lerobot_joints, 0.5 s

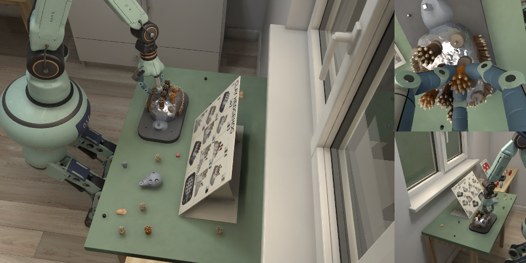R joints -21 7 136 -30 28 -81, 307 80 126, 11 -14 -98, -61 77 -17, 13, tips 0 -13 145, 14 7 146, -13 7 146. Torso joints 205. Base. Camera 583 -963 1210, -7 62 -78, 99 13 2
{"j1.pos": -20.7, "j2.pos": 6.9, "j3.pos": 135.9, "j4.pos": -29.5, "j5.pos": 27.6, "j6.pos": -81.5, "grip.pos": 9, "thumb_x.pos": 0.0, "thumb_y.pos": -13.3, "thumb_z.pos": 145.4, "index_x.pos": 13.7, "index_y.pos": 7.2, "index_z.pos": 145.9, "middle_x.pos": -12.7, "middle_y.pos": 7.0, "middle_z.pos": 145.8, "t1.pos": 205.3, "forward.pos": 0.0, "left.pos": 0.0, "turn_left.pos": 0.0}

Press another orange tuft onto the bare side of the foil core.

{"j1.pos": -20.1, "j2.pos": 7.4, "j3.pos": 135.7, "j4.pos": -28.7, "j5.pos": 27.0, "j6.pos": -82.6, "grip.pos": 0, "thumb_x.pos": 0.0, "thumb_y.pos": 1.9, "thumb_z.pos": 137.1, "index_x.pos": -10.2, "index_y.pos": -5.0, "index_z.pos": 130.9, "middle_x.pos": 10.0, "middle_y.pos": -5.0, "middle_z.pos": 130.1, "t1.pos": 205.3, "forward.pos": -0.1, "left.pos": -0.1, "turn_left.pos": 0.0}
